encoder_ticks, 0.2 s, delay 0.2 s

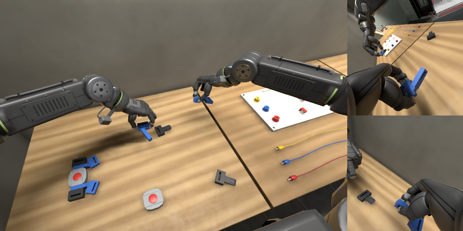R joints 78 69 -83 105 88 -45 27, 537 -239 935, -8 35 -93, 96 26 1, 3, tips 12 30 104, 19 45 106, 5 46 105, -9 36 47, -18 35 43. L joints 86 25 -96 88 108 -50 -36, 504 -29 894, 0 0 -100, 1 100 0, 33, tips 13 -17 104, 20 -62 105, 5 -62 105, -8 -35 47, -18 -35 43. Torso joints 678. Base. Camera 130 -24 1347, 64 -19 -74, -29 -96 0
2937,2828,1104,3245,3051,1538,2352,3,12,30,104,19,45,106,5,46,105,-9,36,47,-18,35,43,3025,2332,955,3048,3272,1478,1633,33,13,-17,104,20,-62,105,5,-62,105,-8,-35,47,-18,-35,43,678,0,0,2048

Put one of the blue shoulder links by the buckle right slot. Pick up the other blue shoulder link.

2920,2896,1117,3309,3087,1566,2385,0,15,50,96,17,33,101,4,37,100,-9,36,47,-18,35,43,3004,2330,982,3059,3309,1416,1513,18,16,-39,98,19,-50,103,5,-52,102,-8,-35,47,-18,-35,43,678,0,0,2048
